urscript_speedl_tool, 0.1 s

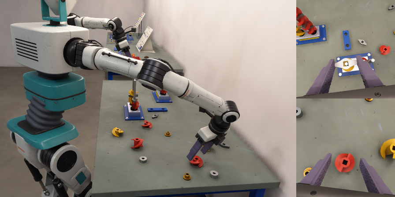R 230 578 867, -25 91 34, 80 0 60, 72. L -63 358 1382, 42 90 6, 14 0 -99, 55. Base. Camera 629, 2 37 93, 100 -5 0

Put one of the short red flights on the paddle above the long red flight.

speedl(in_tool([-0.046, -0.002, 0.104, 0.00, 0.00, 0.00]), a=5) # right
rq_move(111) # right
speedl(in_tool([-0.019, 0.002, 0.041, 0.00, 0.00, 0.00]), a=5) # left
rq_move(170) # left
set_base([0.000, 0.000, 0.00])
